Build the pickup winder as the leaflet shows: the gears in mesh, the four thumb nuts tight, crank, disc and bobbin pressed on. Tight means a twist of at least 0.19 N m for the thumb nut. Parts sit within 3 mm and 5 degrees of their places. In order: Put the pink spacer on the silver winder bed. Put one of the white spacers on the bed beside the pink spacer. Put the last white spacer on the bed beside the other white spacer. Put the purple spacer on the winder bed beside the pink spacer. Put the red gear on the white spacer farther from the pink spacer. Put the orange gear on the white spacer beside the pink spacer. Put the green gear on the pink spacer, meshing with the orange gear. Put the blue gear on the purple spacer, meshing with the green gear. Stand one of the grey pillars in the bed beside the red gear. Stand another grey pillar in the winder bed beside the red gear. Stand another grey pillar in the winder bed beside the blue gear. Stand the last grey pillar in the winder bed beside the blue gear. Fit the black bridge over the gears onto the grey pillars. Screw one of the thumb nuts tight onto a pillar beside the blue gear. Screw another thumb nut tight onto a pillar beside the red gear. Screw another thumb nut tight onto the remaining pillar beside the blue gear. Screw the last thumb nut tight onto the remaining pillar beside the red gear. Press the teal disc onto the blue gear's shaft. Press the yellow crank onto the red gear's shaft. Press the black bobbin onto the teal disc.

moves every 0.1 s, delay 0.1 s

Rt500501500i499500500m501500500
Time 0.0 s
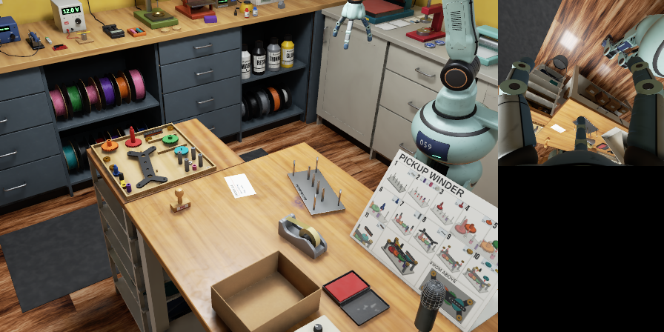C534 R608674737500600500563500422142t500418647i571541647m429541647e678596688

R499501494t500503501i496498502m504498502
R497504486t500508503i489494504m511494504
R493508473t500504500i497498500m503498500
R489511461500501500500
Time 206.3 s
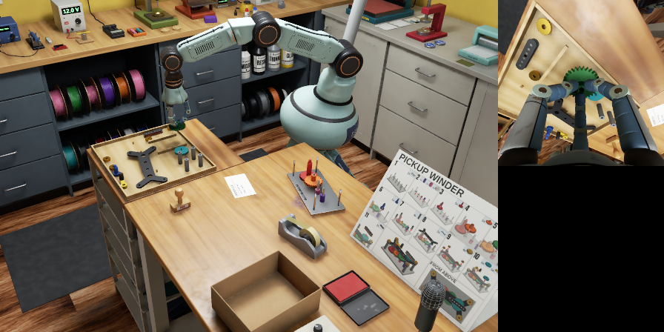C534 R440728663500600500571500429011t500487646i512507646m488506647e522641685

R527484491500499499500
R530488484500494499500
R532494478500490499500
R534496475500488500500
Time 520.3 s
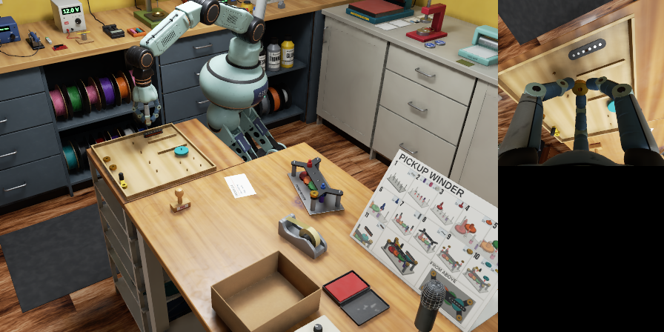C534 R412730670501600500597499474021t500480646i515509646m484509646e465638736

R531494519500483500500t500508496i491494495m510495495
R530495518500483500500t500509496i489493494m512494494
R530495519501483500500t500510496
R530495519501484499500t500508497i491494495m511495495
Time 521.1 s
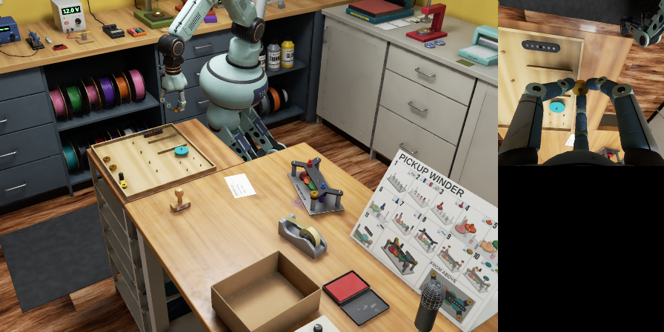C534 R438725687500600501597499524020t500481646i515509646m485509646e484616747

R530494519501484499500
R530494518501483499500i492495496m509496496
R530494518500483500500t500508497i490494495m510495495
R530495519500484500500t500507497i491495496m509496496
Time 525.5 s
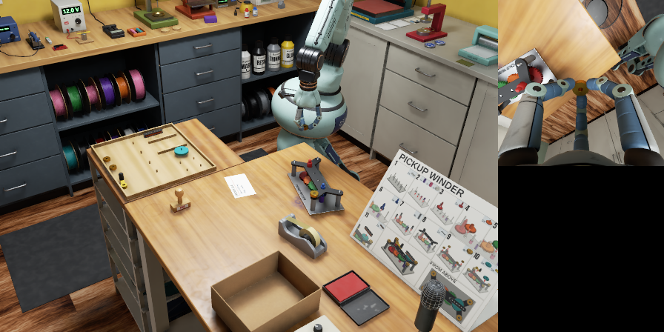C534 R557719637500600502566499575021t500481646i515509646m485510646e590602695

B526472500
B522477500
B518481500
B513487501
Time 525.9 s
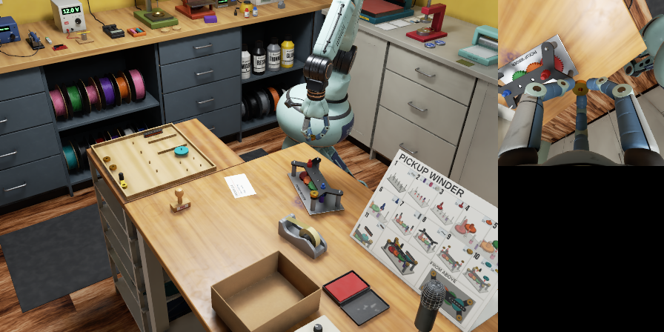C534 R561720619500600502566499575021t500481646i515509646m485510646e595602676

B507493501
hold
hold
hold
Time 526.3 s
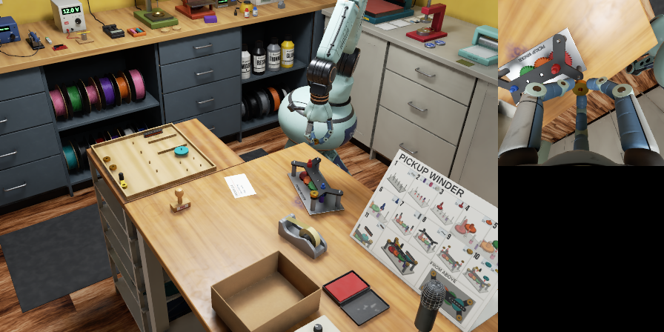C534 R563720616500600502566499575021t500481646i515509646m485510646e596602673

Rt500506497i492496497m508497497
hold
hold
hold
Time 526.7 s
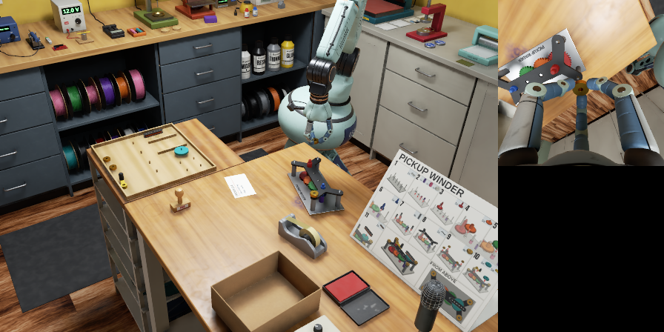C534 R562719616500600502566499575021t500481645i515510646m485511646e595602674

R503511498
R505521495500499500500
R505520495
R505512496t500506497i490495495m510495495
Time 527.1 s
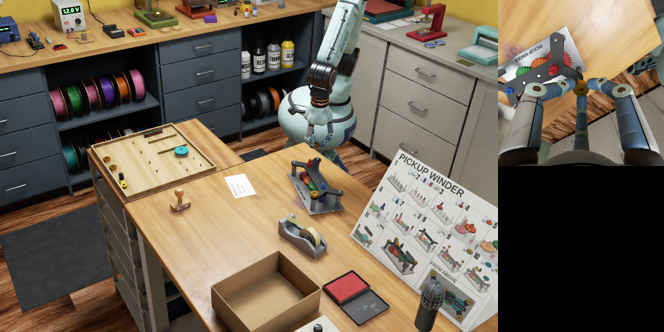C534 R564724615500600502566499576021t500482645i515510647m485511646e595603670

R505508497t500505498i491495496m509496496
R504508498
R503506499
R501503499
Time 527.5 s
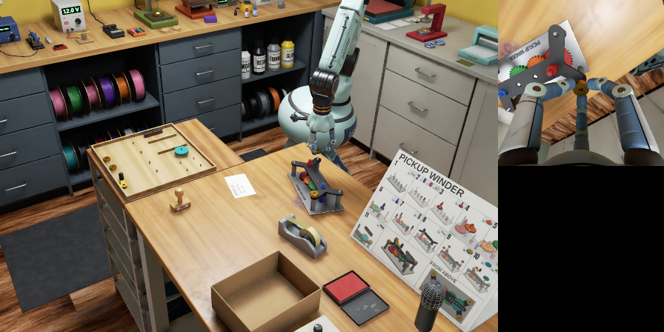C534 R565729614500600502565499576021t500482645i515510646m485511646e595605667

R500501500
R500501500
hold
hold
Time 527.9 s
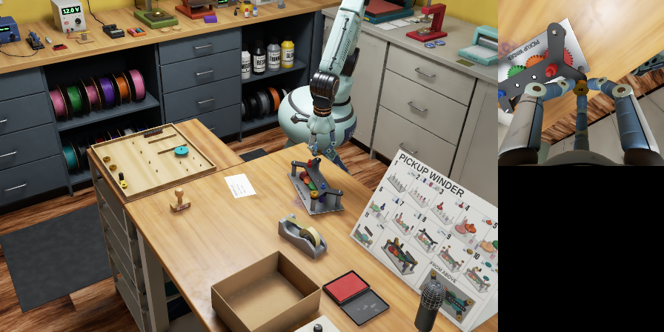C534 R566730613500600501565499576021t500481645i515510646m485511646e595605667

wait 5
R500500501
hold
hold
hold
R500502500
R500503501
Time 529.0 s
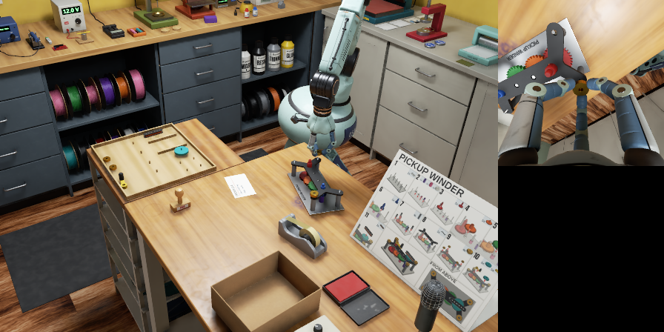C534 R566730614500600501565499576021t500481645i515510646m485511646e595605666

R500504501
R500504501
R500504500
R500503499
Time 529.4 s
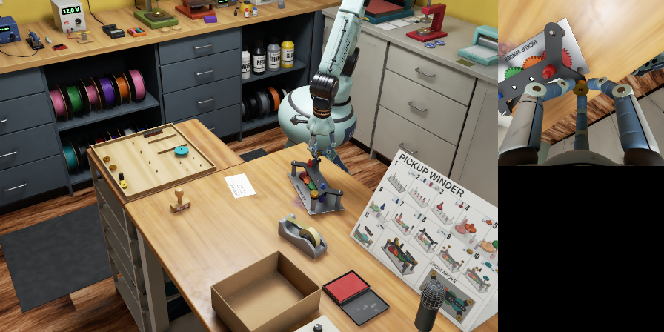C534 R566732614500600502565499576021t500481645i515510646m485511646e594606666

R500503499
R500503500
R500503501
hold
